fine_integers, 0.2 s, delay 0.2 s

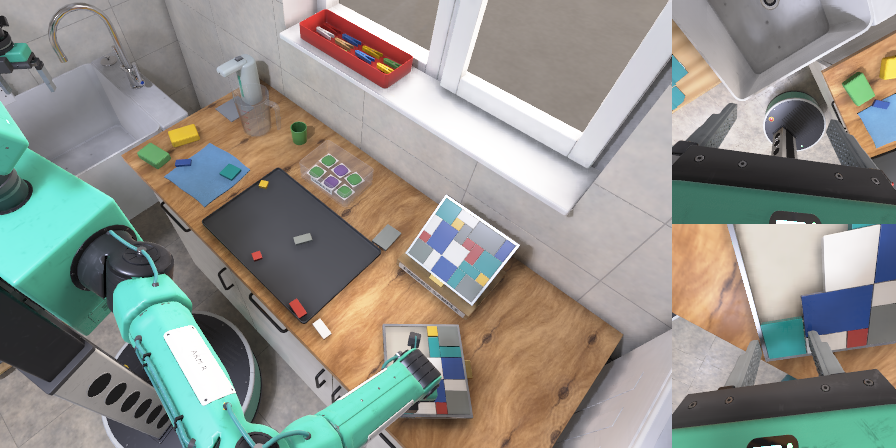R 221 -747 46, 0 0 -100, 52 -85 0, 58. L 348 506 304, 0 0 -100, 59 -80 0, 110. Base. Camera -38 -731 1065, 48 29 -83, 52 -85 0
22064,-74696,4557,30221,8486,37,5771,34821,50582,30365,-29837,-9821,51,11000,0,0,0

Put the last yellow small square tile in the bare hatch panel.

26357,-68757,6914,29971,9340,16,5772,34806,50634,30346,-29851,-9825,59,11000,1,8,-1
